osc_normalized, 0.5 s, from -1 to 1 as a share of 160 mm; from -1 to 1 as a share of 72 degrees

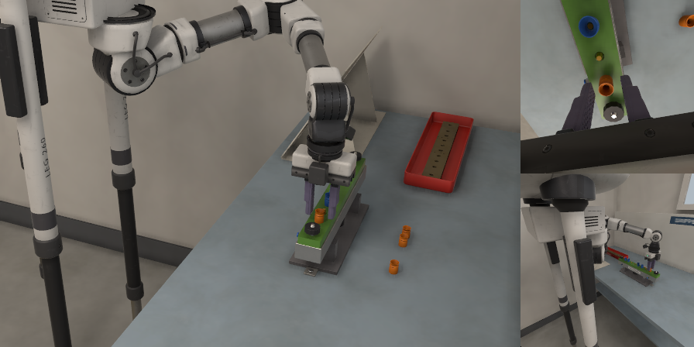R 675 -45 129, 1 1 -100, 100 -3 1, 34. Base. Camera 921 -1127 797, -29 83 -47, 94 34 3

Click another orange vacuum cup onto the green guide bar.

[0.547, 0.112, 0.087, 0.000, 0.000, 0.000, 0.39, 0.000, 0.000, 0.000]
